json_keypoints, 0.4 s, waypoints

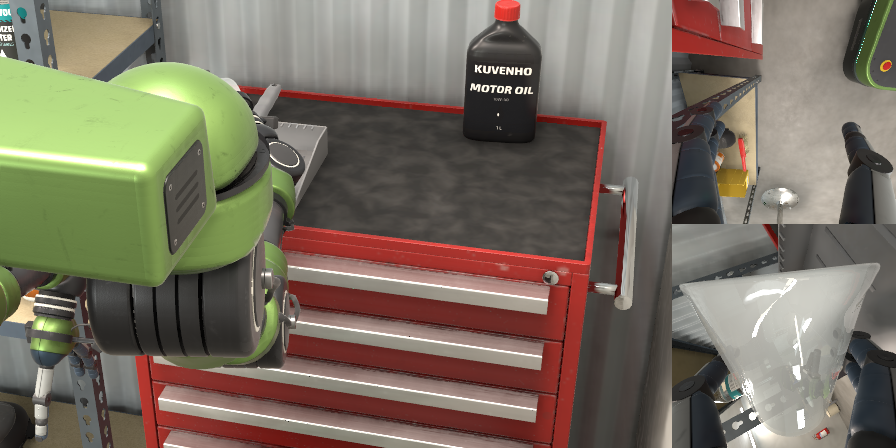R 852 93 1058, 56 77 -30, -37 -10 -92, 103, tips 0 -59 146, 12 61 147, -12 60 147. L 600 221 694, 0 0 -100, -100 0 0, 126, tips 0 75 145, 12 -74 147, -12 -74 147. Camera -558 -512 1762, 83 22 -51, 25 -97 -1
{"right": {"points": [785.6, -0.1, 1094.5, 874.9, 98.8, 1114.6, 829.5, 86.8, 1001.3], "thumb": [0.0, -59.2, 145.8], "index": [11.5, 61.1, 147.1], "middle": [-11.5, 60.0, 146.9]}, "left": {"points": [600.2, 221.4, 814.1, 526.9, 221.4, 694.3, 673.0, 221.4, 693.9], "thumb": [0.0, 75.2, 145.4], "index": [11.5, -74.1, 146.5], "middle": [-11.5, -74.1, 146.5]}}

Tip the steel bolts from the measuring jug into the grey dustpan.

{"right": {"points": [799.8, -14.2, 1099.9, 888.1, 82.4, 1114.2, 835.6, 83.7, 1019.5], "thumb": [0.0, -25.7, 144.9], "index": [11.5, 33.1, 148.2], "middle": [-11.5, 31.9, 147.9]}, "left": {"points": [600.1, 221.4, 814.2, 526.7, 221.4, 694.4, 672.8, 221.4, 694.0]}}
